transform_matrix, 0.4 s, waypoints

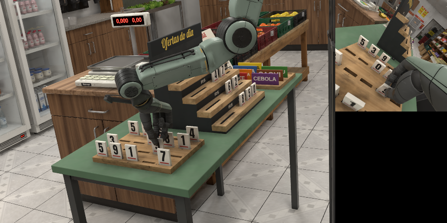R 479 72 856, -1 -2 -100, -26 -96 2, 3, tips 19 43 149, 31 65 150, 8 66 150, -13 49 71. Base. Camera 19 1319 1391, 30 -90 -32, -95 -27 -13
matrix: 0.965 -0.263 -0.010 0.479 -0.263 -0.964 -0.021 0.072 -0.004 0.023 -1.000 0.856; gripper: 0.003; thumb: 0.019 0.043 0.149; index: 0.031 0.065 0.150; middle: 0.008 0.066 0.150; ring: -0.013 0.049 0.071
base: 0.000 0.000 0.000

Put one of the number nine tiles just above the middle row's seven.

matrix: 0.967 -0.255 -0.008 0.480 -0.255 -0.967 -0.020 0.071 -0.003 0.021 -1.000 0.876; gripper: 0.000; thumb: 0.020 0.057 0.144; index: 0.030 0.058 0.148; middle: 0.007 0.060 0.147; ring: -0.013 0.049 0.069
